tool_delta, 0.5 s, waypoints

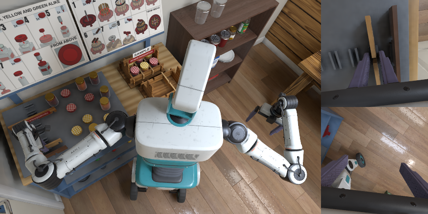R 620 1047 476, 0 100 0, 84 0 -54, 128. L -540 1196 375, 0 100 0, 53 0 -85, 24. Base. Camera 2054, 7 88 48, 100 -8 0

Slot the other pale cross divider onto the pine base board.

L500500492500500500477 B500500500
